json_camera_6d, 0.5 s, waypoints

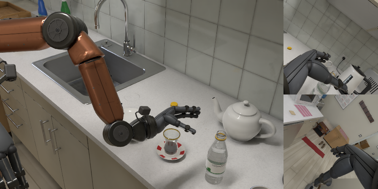R -212 129 502, 0 84 54, 67 40 -63, 81, tips 13 -10 103, 18 89 104, 3 89 105, -11 90 102. L 146 71 866, 96 18 -19, -26 52 -81, 81, tips 13 10 103, 18 -89 104, 3 -90 105, -11 -90 102. Camera 772, 0 -84 -54
{"right": {"position": [-0.212, 0.129, 0.502], "rotation": [0.743, -0.360, 0.564, 0.669, 0.401, -0.626], "gripper": 0.081, "thumb": [0.013, -0.010, 0.103], "index": [0.018, 0.089, 0.104], "middle": [0.003, 0.089, 0.105], "ring": [-0.011, 0.090, 0.102]}, "left": {"position": [0.146, 0.071, 0.866], "rotation": [0.048, -0.833, -0.552, -0.260, 0.523, -0.812], "gripper": 0.081, "thumb": [0.013, 0.010, 0.103], "index": [0.018, -0.089, 0.104], "middle": [0.003, -0.090, 0.105], "ring": [-0.011, -0.090, 0.102]}}

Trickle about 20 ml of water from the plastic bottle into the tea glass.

{"right": {"position": [-0.212, 0.155, 0.518], "rotation": [0.743, -0.361, 0.563, 0.669, 0.401, -0.626], "gripper": 0.081, "thumb": [0.013, -0.010, 0.103], "index": [0.018, 0.089, 0.104], "middle": [0.003, 0.089, 0.105], "ring": [-0.011, 0.090, 0.102]}, "left": {"position": [0.146, 0.096, 0.883], "rotation": [0.049, -0.832, -0.552, -0.261, 0.523, -0.812], "gripper": 0.081, "thumb": [0.013, 0.010, 0.103], "index": [0.018, -0.089, 0.104], "middle": [0.003, -0.089, 0.105], "ring": [-0.011, -0.090, 0.102]}}
